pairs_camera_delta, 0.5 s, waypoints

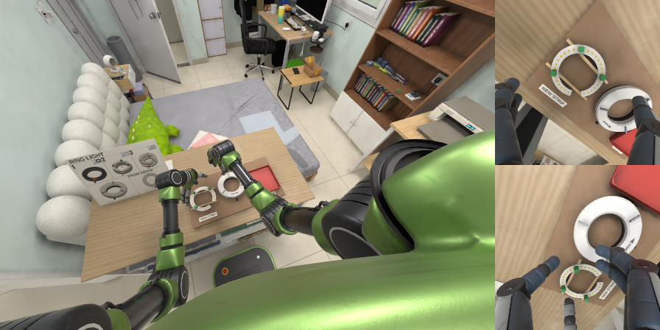R -154 18 934, 0 53 85, 78 53 -34, 50, tips 0 -34 145, 12 33 147, -12 33 147. L -263 123 868, 0 53 85, 48 -75 46, 126, tips 0 85 140, 12 -84 141, -12 -84 141. Base. Camera 1754, 0 -53 -85

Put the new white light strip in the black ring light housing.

R: position x=+0 y=+23 z=+36 grip=+1 thumb thumb_x=+0 thumb_y=+0 thumb_z=+0 index index_x=+0 index_y=+0 index_z=+0 middle middle_x=+0 middle_y=+0 middle_z=+0 | L: position x=+2 y=+27 z=+44 rotation rx=+0.1 ry=+0.0 rz=+0.0 thumb thumb_x=+0 thumb_y=+0 thumb_z=+0 index index_x=+0 index_y=+0 index_z=+0 middle middle_x=+0 middle_y=+0 middle_z=+0 | base forward=+0 left=+0 turn_left=+0.0
